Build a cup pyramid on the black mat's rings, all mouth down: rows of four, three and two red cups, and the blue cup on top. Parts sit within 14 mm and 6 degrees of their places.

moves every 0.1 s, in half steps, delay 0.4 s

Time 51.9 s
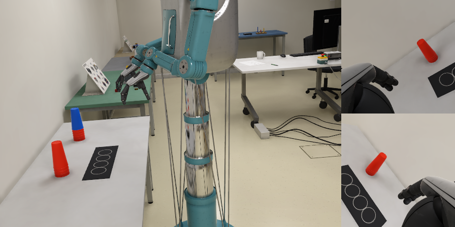C518 R437613737500600500404500472096t515488623i521606624m504606625e523541772 L454607654500600500596500528096t515512623i521394624m504394625e518564600

hold
R501502511500504500500t500506501i500494501m500494500 L494502490
R505504529500508500500t500511501i500489501m500488500 L487506473499498503500
R507508553500516500500t500511501i500488501m500488500 L477512447497496504500
R511512572500526500500t500502500i500498500m500501500 L469516421497494506500
R511512581500534500500t500506500i500497500m500499500 L464520403496492509500
R512512578500538500500t500503500m500496500 L465522393494492510500e507488434
R512510574500538500500t500505500i500496500m500495500 L470522390494490510500e509486435
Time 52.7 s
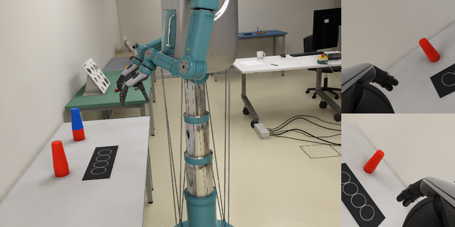C518 R438613741500600500403500476086t515496624i521596626m504598625e524541772 L452608651499600500596501528096t515512623i521394624m504394625e518564598

R511510569502538499500t500502500m500495500 L474522388493488513500e514484439
R509510566503538501500t500504500i500498500m500499500 L478522388492488514500
R510512563502538499500t500501500i500499500m500498500 L485522387492488514500
R509510561500538500500 L491524386493486516500
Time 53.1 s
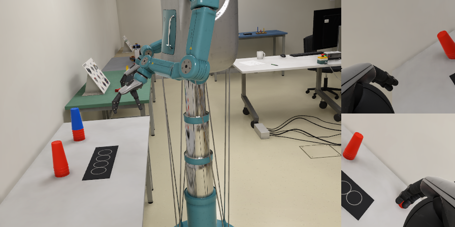C518 R440616758500600499400500500076t515502624i521592626m504594625e529540770 L445612630493600496594508533096t515512623i521394624m504394625e520562586

R509510561500538500500t500499500 L496524387493486516500e526484456
R509510561502538499500 L503524388492486514500e527482458
R508508562503538501500 L509522385490486515500e528484464
R509508564503538501500 L514522386491486517500e531484469
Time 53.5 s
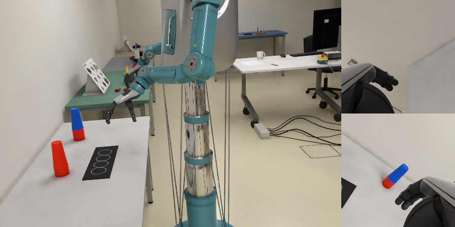C518 R442618771500600500404500528071t515504624i521590626m504591625e533544764 L440617606484598490589519541096t515512623i521394624m504394625e524559575

R511510565500538500500 L520524388493488516500e530484472
R509510569500538500500 L525524390492488514500e529484474
R509512573502538499500 L530522391492488514500e527486478
R509512577502536499500 L536522393493488513500e525486479
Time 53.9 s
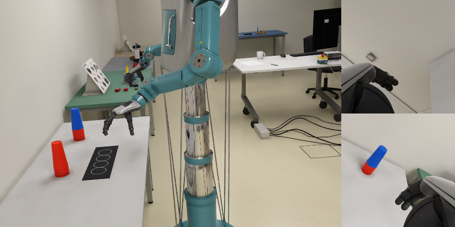C518 R444620785500600500415500553071t515504624i521590626m504590625e533549758 L441622581475595482582531548096t515512623i521394624m504394625e529556566

R512512583502536499500 L541524394493488513500e522486483
R512510574502528499500 L545522397494490510500
R509508557500518500500 L545520404495492507500
R503504535501510502500 L541518422497494506500
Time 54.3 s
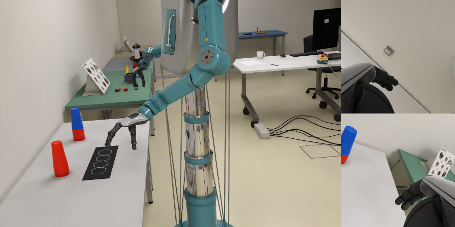C518 R446622800500600499433500574071t515504624i521590626m504590625e528553755 L446626558467591474574542553096t515512623i521394624m504394625e535552560

L530514447497496504500
L517506470
L507502487498498501500
R500500500
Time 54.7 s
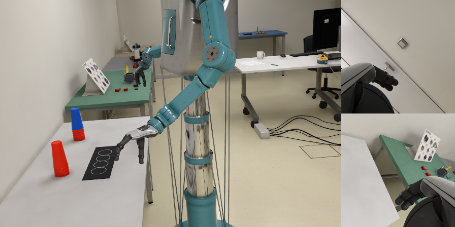C518 R448624814500600499448501585071t515504624i521590626m504590625e521554757 L455631537463588469567548556096t515512623i521394624m504394625e540550557

hold
hold
B500500501
B501501506
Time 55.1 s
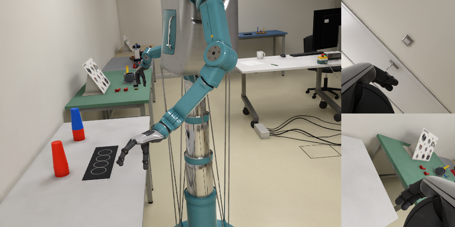C518 R448624814500600500448500586071t515504624i521590626m504590625e520554757 L458632531462587467565550557096t515512623i521394624m504394625e541549556

B502503515
B503506526
B504508536
B506509546
B507511554
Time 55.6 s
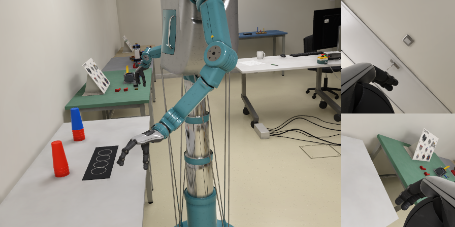C518 R447624814500600500448500585071t515504624i521590626m504590625e520554757 L459632530463586467565550557096t515512623i521394624m504394625e541549556

B507513561
B507514567
B508515572
B509516576
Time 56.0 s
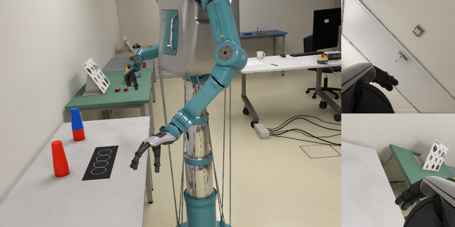C518 R431624801500600500439500579071t515504624i521590626m504590625e509554752 L472632521466587463559550564096t515512623i521394624m504394625e551549555

B509517578
B509517579
B509516579
B509516577
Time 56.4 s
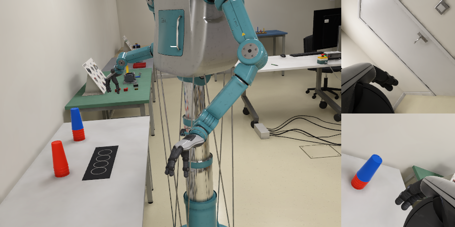C518 R404624773500600500425500566071t515504624i521590626m504590625e490554741 L501632507474587457545550574096t515512623i521394624m504394625e571549556

B508515573
B508514569
R501500502500500500500 B507513563
B507512556
